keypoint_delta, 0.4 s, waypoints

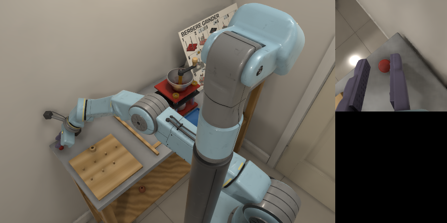R -434 860 629, -69 70 -16, -23 0 97, 28. Base. Camera 1705, 0 74 67, 100 0 0

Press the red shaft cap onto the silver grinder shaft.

R501512499 B500500500
